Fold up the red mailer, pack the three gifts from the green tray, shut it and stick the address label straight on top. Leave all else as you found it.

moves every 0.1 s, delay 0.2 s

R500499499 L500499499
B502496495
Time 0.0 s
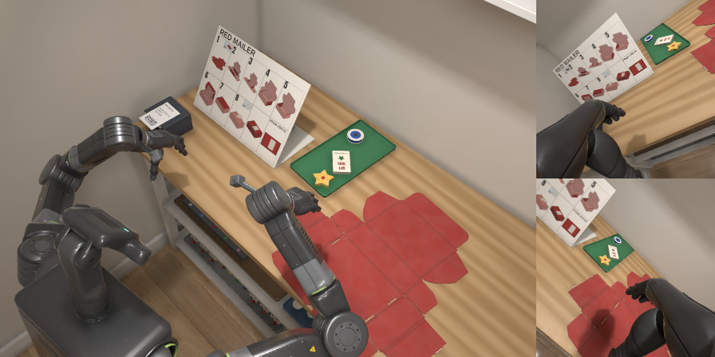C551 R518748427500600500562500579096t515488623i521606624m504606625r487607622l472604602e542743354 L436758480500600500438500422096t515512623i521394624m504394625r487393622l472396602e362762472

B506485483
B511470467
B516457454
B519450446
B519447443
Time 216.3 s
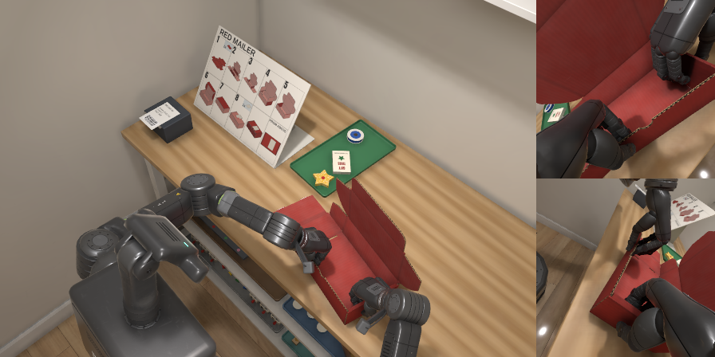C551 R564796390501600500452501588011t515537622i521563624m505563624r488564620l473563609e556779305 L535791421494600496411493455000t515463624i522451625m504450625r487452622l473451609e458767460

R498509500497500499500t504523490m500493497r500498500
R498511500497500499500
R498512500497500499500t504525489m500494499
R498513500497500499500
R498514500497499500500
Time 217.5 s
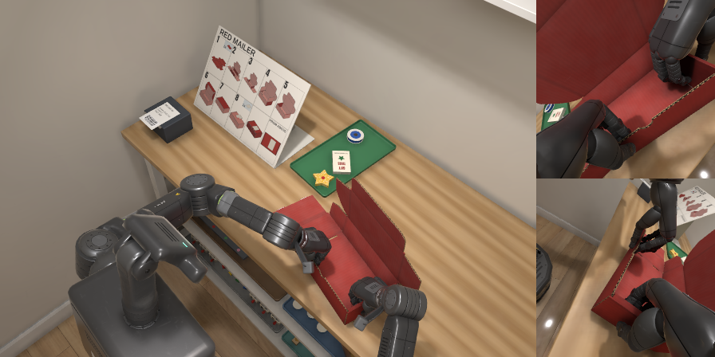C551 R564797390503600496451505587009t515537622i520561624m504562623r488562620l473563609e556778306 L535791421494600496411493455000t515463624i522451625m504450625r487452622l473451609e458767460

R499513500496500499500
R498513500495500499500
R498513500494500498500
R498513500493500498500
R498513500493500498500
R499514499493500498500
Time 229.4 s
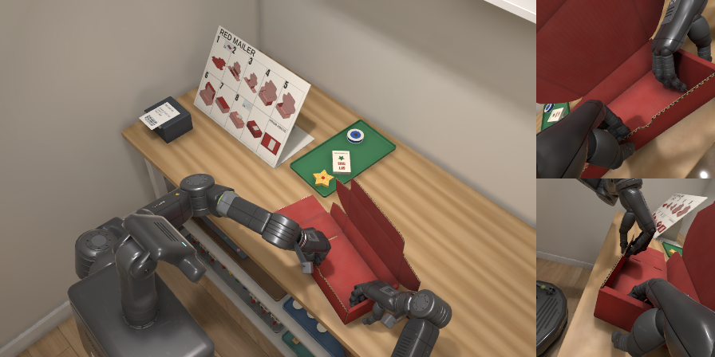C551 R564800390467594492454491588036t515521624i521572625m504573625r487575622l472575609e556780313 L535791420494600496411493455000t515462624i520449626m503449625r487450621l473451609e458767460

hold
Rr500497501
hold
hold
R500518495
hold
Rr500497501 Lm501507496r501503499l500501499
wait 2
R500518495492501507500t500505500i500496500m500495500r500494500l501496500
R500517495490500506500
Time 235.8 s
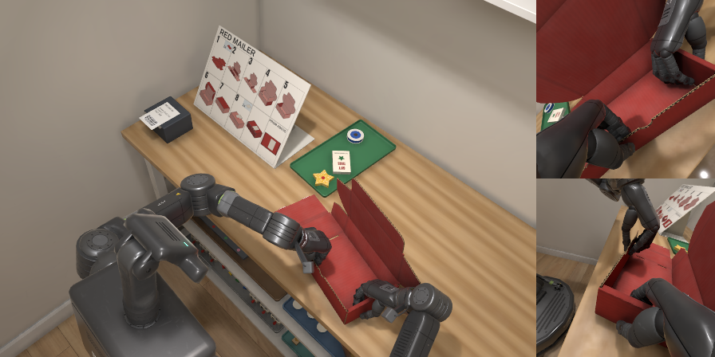C551 R565800390468594485451498587004t515539623i520558624m504559622r488576620l472564609e557778315 L535791421494600496411493455000t514462624i520449626m503449625r487450621l472451609e458767460

Rr499497501
hold
R499514498
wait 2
R499512498t502516494i500494498m500499500r500498500
R499509498t499500500i500499500m500499500r500499500l501500500
R499506498t500499500i500501500m500501500r500501500l500501500
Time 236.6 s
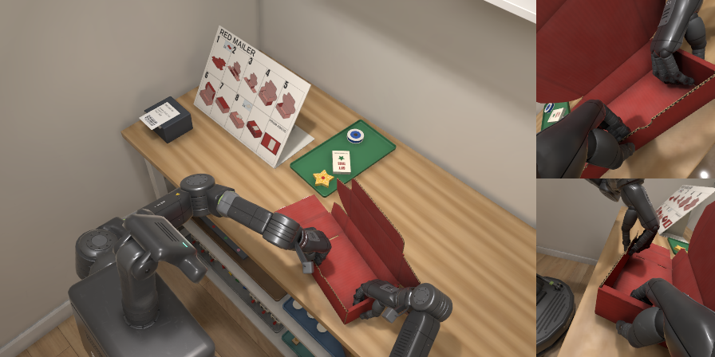C551 R565800390468594485451497587004t515538624i520557624m504559622r488576620l472564609e557778316 L535792421494600496411493455000t514462624i520449626m503449625r487450622l472450609e458767460

R499503498t500499500i500502500m500502500r500502500l500502500
R499499498498502502500t500499500i500502500m500503500r500504500l500503500
R499496498500502499500t500498499i500503500m500503500r500504500l500504500 Ll499500500
R499493499503502495500t500488500i500510501m500510502r500509501l501509500
R499491500504502491500t500483500i500516501m500516502r500513501l500513501
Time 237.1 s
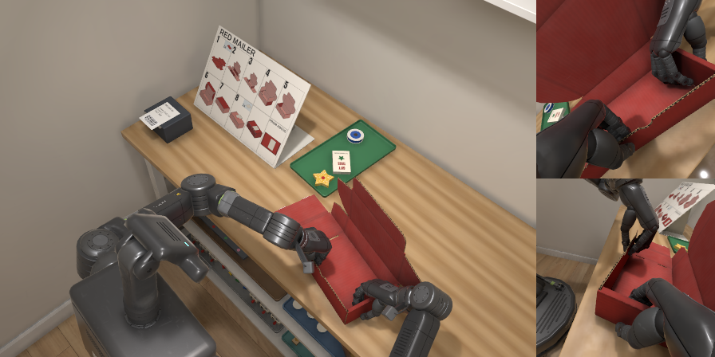C551 R565799390469594484452499588010t515535624i520561624m504561623r488579620l471567609e557778315 L535792421494600496411493455000t514462624i520449626m503450625r487450622l472451609e458767460

R498491500505501489500t500485501i501514501m500514502r499510501l501510500
R498492501505501489500t500491500i501507500m500507501r499504500 Ll501501500
R498492500505500489500i501502500r499499500
R498492500505500489500r500497500
R498493500505500490500r500496500
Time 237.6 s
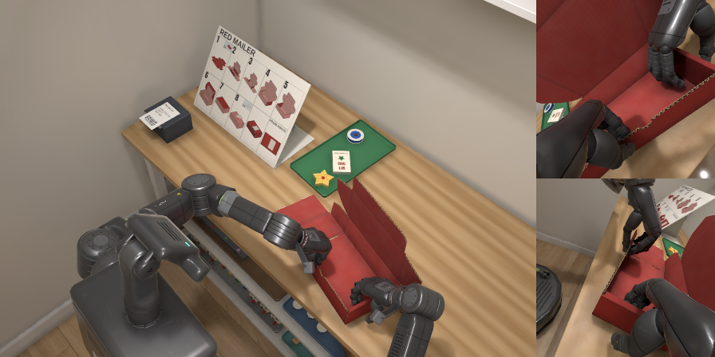C551 R565796390485598492454500589042t515518624i521576625m504576625r488590621l472579609e557777310 L535792420494600496411493455000t514462624i520449626m503449625r487450622l472451609e458767460

R498495500504500493500r500496500
R499497500502500496500r500496500
Rr500496500 Ll499501500
Rr500495500
Rr500495500
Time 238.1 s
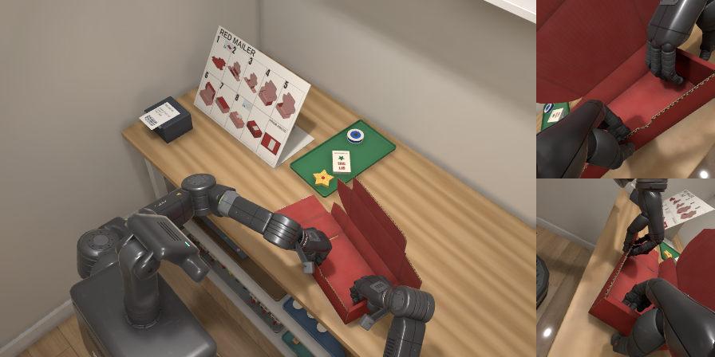C551 R565794390498600498454501589043t515518624i521576625m504576625r487584621l472579609e557777306 L535792420494600496411493455000t514462624i520449626m503449625r487450622l472451609e458767460

Rr500495500
Rr500496500
hold
R499500501
hold
hold
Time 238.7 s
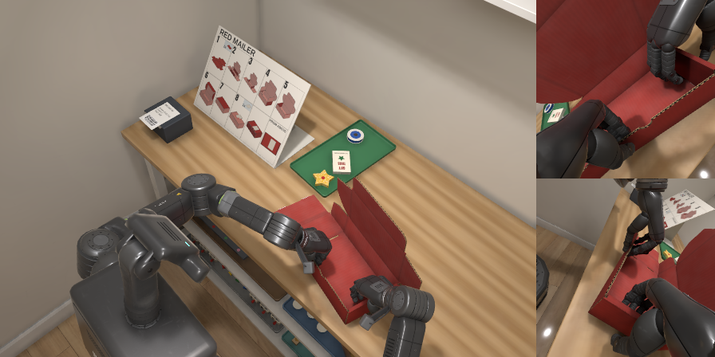C551 R565794390498600498454501589043t515518624i521576625m504576625r487577621l472579609e557777306 L535792420494600496411493455000t514462624i520449626m503449625r487450622l471451610e458767460

hold
R499488499503500500500
R499476498506500501500
R502468495509500502500
R505467491511501503500
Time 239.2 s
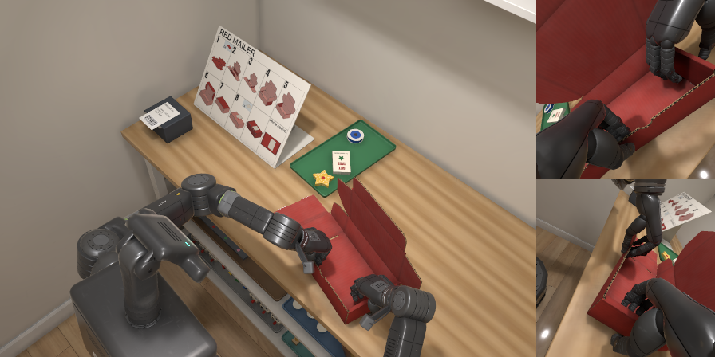C551 R566789390497600502454497589043t515518624i521576625m504576625r487577621l472579609e557776305 L535792420494600496411493455000t514462624i520449626m503449625r487450622l471451610e458767460

R511472484513503504500e498495477 Ll499500500
R515480478514505506500
R518485476514506507500
R518486475514506507500
R519485476514507506500
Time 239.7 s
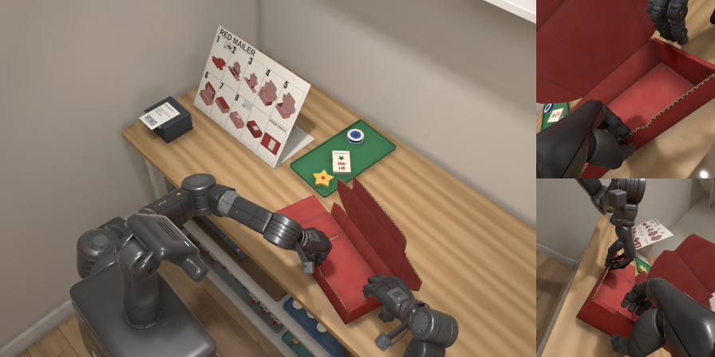C551 R572777382490596525460473588043t515518624i521576625m504576625r487577621l472579609e555775293 L535792420494600496411493455000t514462624i520449626m503449625r487450622l471451610e458767460

R521486478514507506500
R525486481514508506500
R529487484514508505500
R530487489513508504500
R530488495511507503500
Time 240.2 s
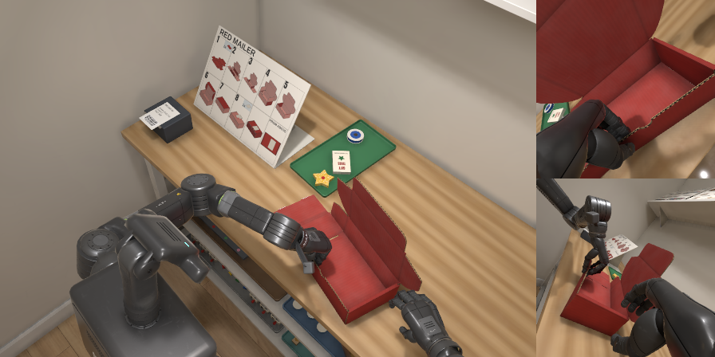C551 R582770373486586548475450582043t515518624i521576625m504576625r487577621l472579609e551777284 L535792420494600496411493455000t514462624i520449626m503449625r487450622l471451610e458767460

R531488508508506502500
R531489521505505501500
R520492532
R507494537501502499500
R497497535
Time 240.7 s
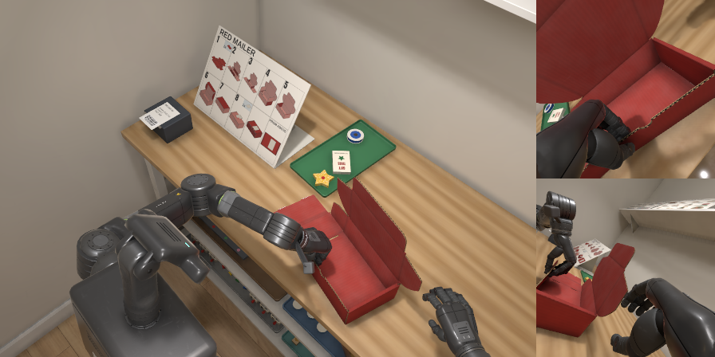C551 R600764378488577563486436576043t515518624i521576625m504576625r487577621l472579609e554777295 L535792420494600496411493455000t514462624i520449626m503450625r487450622l471451610e458767460

R492499527
R489499514500500500500
R487500501
R487500494e496504486
R486500492
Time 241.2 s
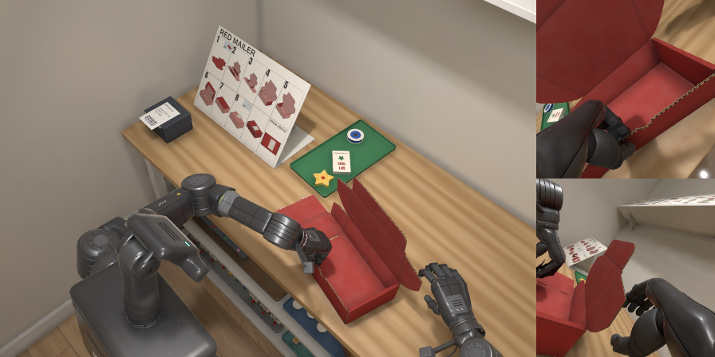C551 R597764390489577563486436575043t515518624i521576625m504576625r487577621l472579609e555778301 L535792420494600496411493455000t514462624i520449626m503450625r487450622l471451610e458767460

R486500493
R486500493
R486500494
R487500494
R491500496
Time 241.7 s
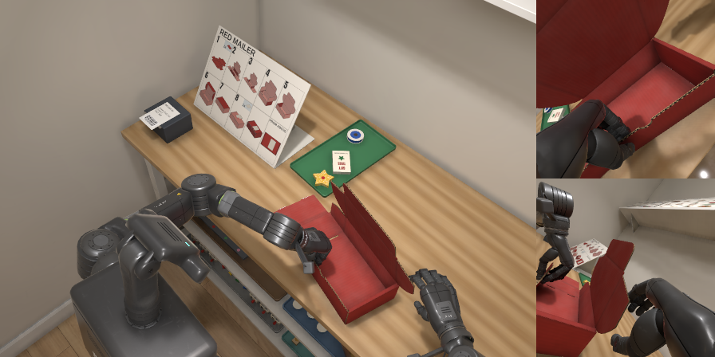C551 R591764386489577563486436575043t515518624i521576625m504576625r487577621l472579609e553780294 L535792420494600496411493455000t514462624i520449626m503450625r487450622l471451610e458767460

R495499499
hold
hold
hold
R503499497 Ll500501499
R508499494
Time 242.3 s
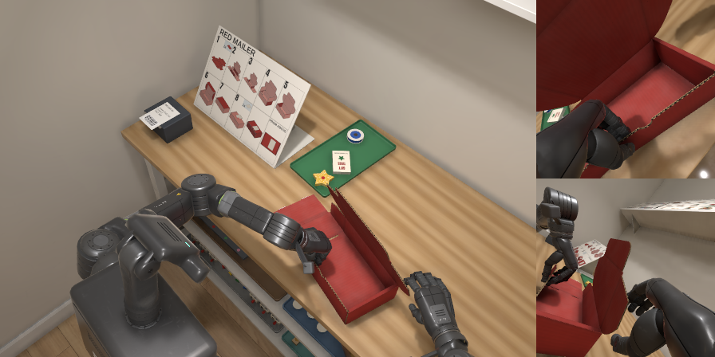C551 R588765385489577563486436575043t515518624i521576625m504576625r487577621l472579609e551781291 L535792420494600496411493455000t514462624i520449626m503450625r487450622l471451610e458767460

R510498493
R509498493
R506501488
R503503482
R494505480497498500500
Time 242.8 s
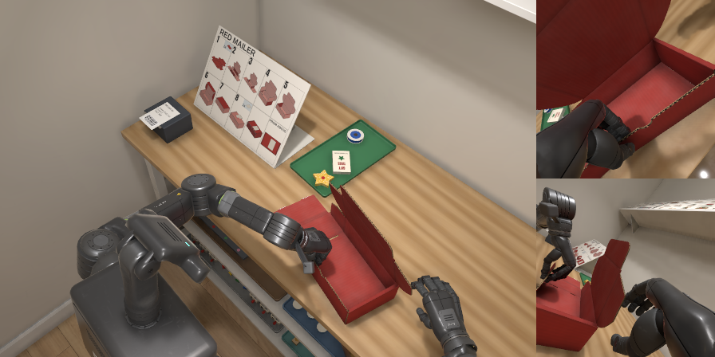C551 R593765381489577563486436575044t515518624i521576625m504576625r487577621l472579609e552780291 L535792420494600496411493455000t514462624i520449626m503450625r487450622l471451609e458767460

R483506484494496500500
R473507489490494500500
R467507494488492501500
R465507498488492501500e500491491
R466508501488492501500
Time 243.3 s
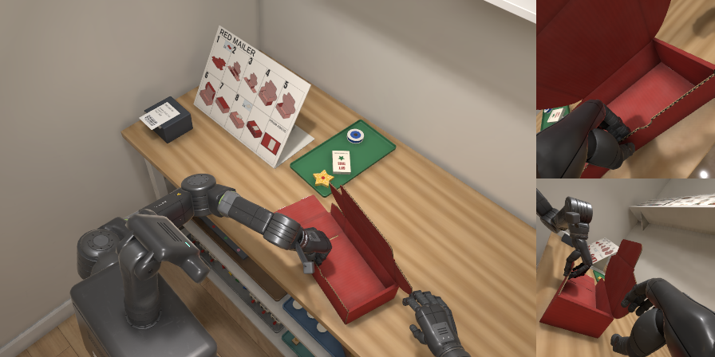C551 R584769373484584552480445581044t515518624i521576625m504576625r487577621l472579609e550779284 L535792420494600496411493455000t514462624i520449626m503449625r487450622l471451609e458767460

R470507509487492499500
R475508519486491498500
R477507525486491498500
R479508524486492498500
R480510523487492499500
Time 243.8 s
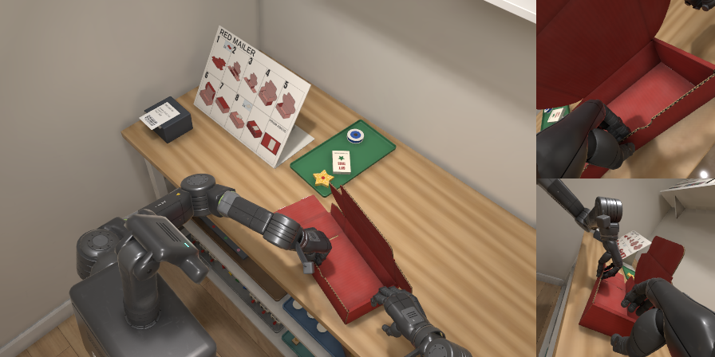C551 R569774379479594528467466588044t515518624i521576625m504576625r487577621l472579609e554775290 L535792420494600496411493455000t514462624i520449626m503450625r487450622l471451609e458767460

R481514521487492500500
R486522517488494502500
R491530512489495505500
R496536506491497508500
R499536503493499509500
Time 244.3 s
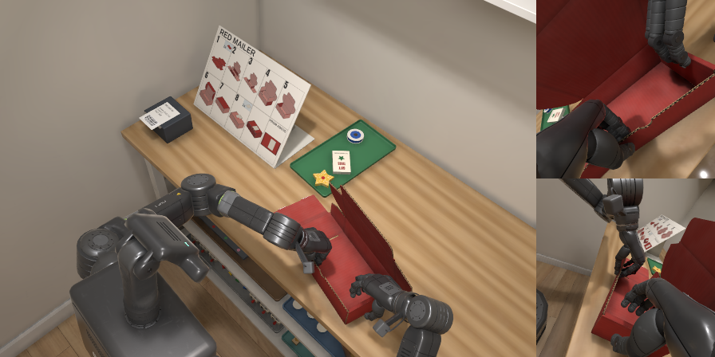C551 R561785387474596503456485589044t515518624i521576625m504576625r487577621l472579609e557776304 L535792420494600496411493455000t514462624i520449626m503450625r487450622l471451609e458767460

R500531501496500508500
R500522501497500505500
R499512500
hold
R499500500500501500500
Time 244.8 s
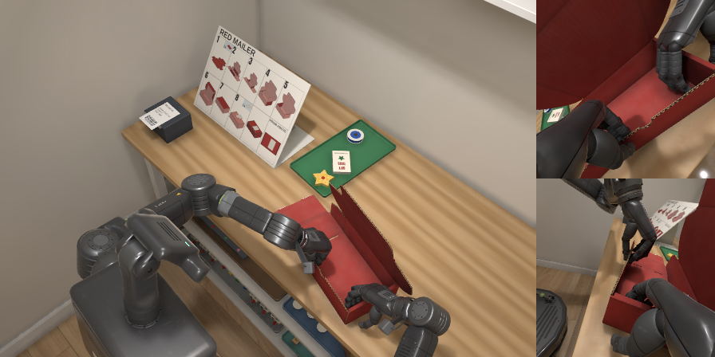C551 R561799388463593495457487589044t515518624i521576625m504576625r487577621l472579609e555781307 L535792420494600496411493455000t514462624i520449626m503450625r487450622l471451609e458767460

hold
hold
R499501500
R499502500499500502500
R499504500
R499506500498500503500l500500501
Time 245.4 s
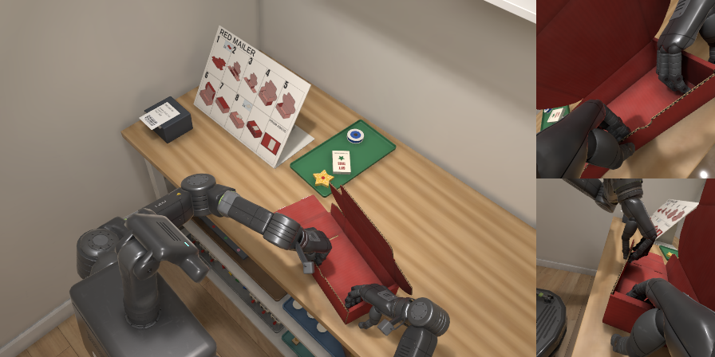C551 R561799388463593496457487589044t515518624i521576625m504576625r487577621l472579609e555781307 L535792420494600496411493455000t514462624i520449626m503450625r487450622l471451609e458767460

R499508500
R498509500497500504500
R498510499l501499500
R498512499496500505500
R498513498
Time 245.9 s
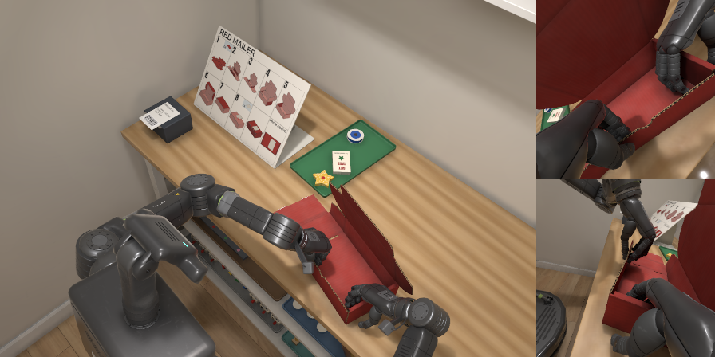C551 R561799389462592497457486589044t515518624i521576625m504576625r487577621l472579610e555781308 L535792420494600496411493455000t514462624i520449626m503449625r487450622l471451609e458767460

hold
hold
R498512498
hold
Rl501500499
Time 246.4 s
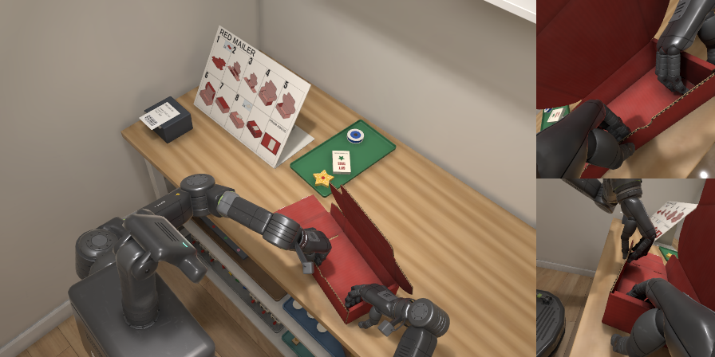C551 R561799389463593497457485589044t515518624i521576625m504576625r487577621l472578610e555782308 L535792420494600496411493455000t514462624i520449626m503449625r487450622l471451609e458767460

hold
Rl501501499
Lt503477490m502507496l499501500
R498511498t500502500i500498500m500497500r500497500l500499500
R499510498494500505500t500504500i500495500m500495500r500495500
R499509497493499504500t500504500l500498501 Lm500505497
R499508497493499503500t500504500i500496500m500495500r500495500
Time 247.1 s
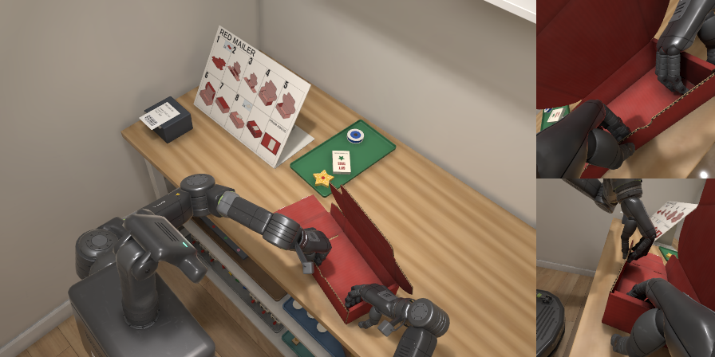C551 R561799389463593497457485589042t515518624i521575625m504575625r487575621l472578609e555781308 L535792420494600496411493455000t515462624i520449626m505449625r487450622l471451609e458767460

R500507498494499503500t500504500i500496500m500495500r500495500
Ri500496500m500495500r500495500
Rt500503500i500496500m500495500r500495500l500501500
R499507498496500504500t500503500i500496500m500495500r500495500
Rt500504500i500496500m500495500r500495500
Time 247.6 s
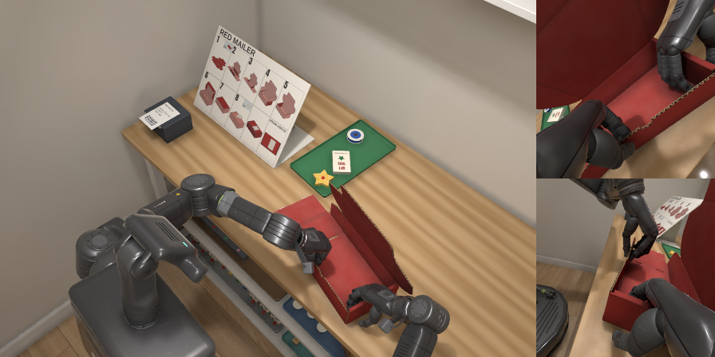C551 R562799388465593493455489589029t515524624i521568625m504567625r488568621l472577609e555780309 L535792420494600496411493455000t515462624i520449626m504449624r487450622l471451609e458767460

Ri500496500m500495500r500495500
Rt500504500i500496500m500495500r500495500
Rt500504500i500496500m500495500r500495500
Rt500504500i500495500m500495500r500495500
Rt500504500i500495500m500499500r500498500
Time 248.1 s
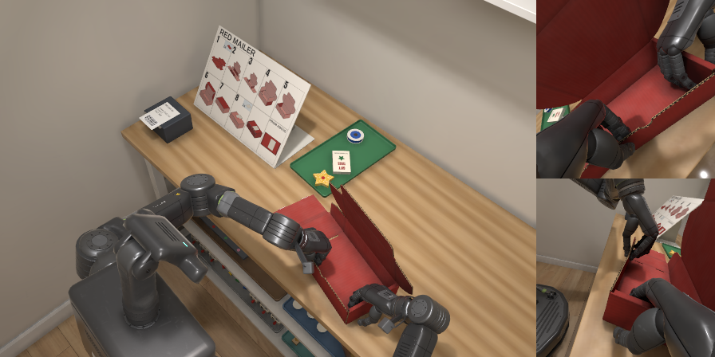C551 R562799388465593493455490589018t515528624i521563625m504560625r488561621l472577609e555780309 L535792420494600496411493455000t515462624i520449626m504449624r487450622l471451609e458767460

Rt500504500i500495500m500500499r500501500 Lt502480492i500508497m500506498l500502499
Rt500504500i500495500m500501499 Lt501482494i500504499m500504499
Rt500504500i500500499 Lt498503501i502479503m500489502r500496501l499500500
Rt500504500i500500499 Lt501537502i503450498m499456502r497473504l494488503
Rt500504500 Lt501564491i501428485m499433491r495446498l491460500
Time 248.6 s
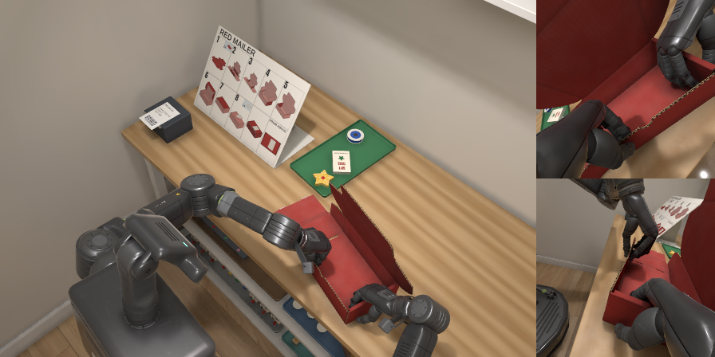C551 R562799388465593493455489589009t515534624i521558626m504559625r487559622l472577609e555780309 L535792420494600496411493455000t515462624i521449626m504449625r487450622l471452609e458767460

Rt500500499i500498500r500499500 Lt500563485i499440478m500437484r497430484l495436485
Rt500503499i500496500m500499500 Lt500543481i497469484r503446480l503440476
Ri500496499 Lt499520487i498492494l506465479
Rr500498499 Lt501508493i500496496m500493494r504490493l505487488
Lr502496497l503495495
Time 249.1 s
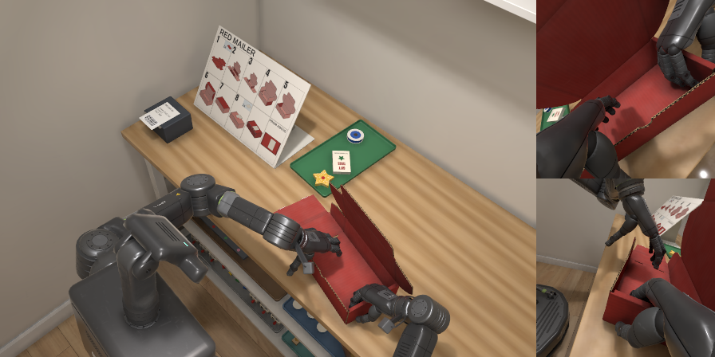C551 R562799388465593493455490589007t515536624i521558626m504559625r487559622l472577609e555780309 L535792420494600496411493455096t514531611i521373610m504375613r485376609l465385594e458767460

Rt500508497i499494498m500497499 Lt500499500i500499499m500499499r501500500l502496495
Rt501516494i499490497m500495498r500498499l501500500 L498499505498499499500t500499500i500499500m500499500r501500500l501496495
Rt502521491i499487495m501494497r501497499l501499500 L495498512495498496500i500500501
Rt502520492 L492498521492497493500
R498507499i499487495l500499500 L489497527490496491500r499500500
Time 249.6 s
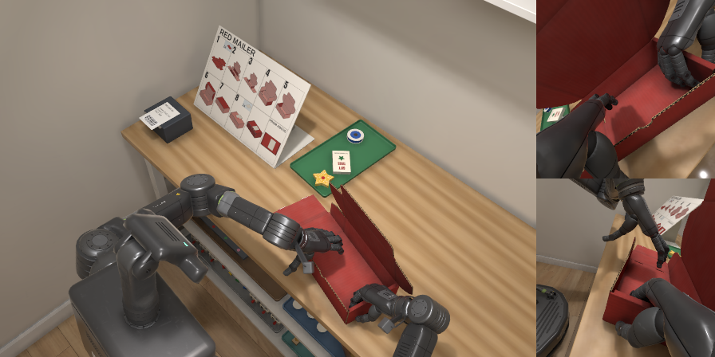C551 R562799388465593493455489589005t515538624i521558626m504558625r487559622l472577609e555780309 L535792421495600494411493454096t515535607i521371608m504371609r488370605l470376585e455768461

L487498530488495490500
L487498530487495489500e457513516
L488498530488495489500
L490499528488494489500
L492501526487494490500
